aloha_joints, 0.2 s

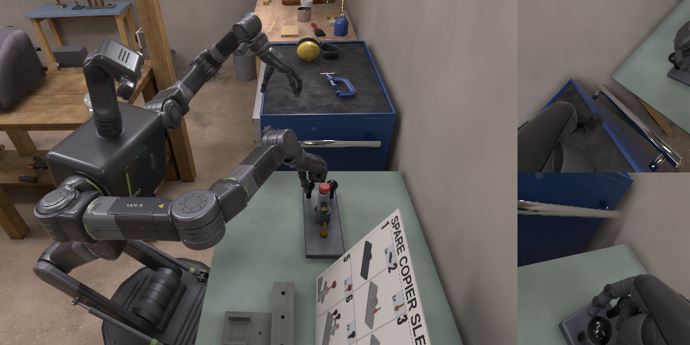R joints 107 -2 -91 74 -105 60 -142, 545 183 892, 0 0 -100, 73 69 0, 11, tips -4 28 125, 33 64 125, 7 45 69, -10 42 62, -22 41 55. L joints 27 93 25 114 94 -93 25, 393 430 1058, 0 0 -100, -100 0 0, 96, tips 15 12 123, 21 -106 124, 4 -106 125, -13 -107 122, -28 -104 102. Torso joints 175. Base. Camera 681 -625 1617, -26 72 -64, 95 30 -6
[0.464, 1.615, 0.428, 1.982, 1.637, -1.620, 0.429, 1.00, 0.015, 0.012, 0.123, 0.021, -0.106, 0.124, 0.004, -0.106, 0.125, -0.013, -0.107, 0.122, -0.028, -0.104, 0.102, 1.862, -0.039, -1.589, 1.284, -1.835, 1.047, -2.475, 0.12, -0.004, 0.028, 0.125, 0.033, 0.064, 0.125, 0.007, 0.045, 0.069, -0.010, 0.042, 0.062, -0.022, 0.041, 0.055, 0.175, 0.000, 0.000, 0.000]

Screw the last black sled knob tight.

[0.464, 1.615, 0.428, 1.983, 1.637, -1.620, 0.429, 1.00, 0.015, 0.012, 0.123, 0.021, -0.106, 0.124, 0.004, -0.106, 0.125, -0.013, -0.107, 0.122, -0.028, -0.104, 0.102, 1.862, -0.038, -1.590, 1.284, -1.835, 1.047, -2.475, 0.00, 0.008, 0.044, 0.123, 0.025, 0.049, 0.121, 0.007, 0.045, 0.068, -0.010, 0.042, 0.062, -0.021, 0.041, 0.055, 0.175, 0.000, 0.000, 0.000]
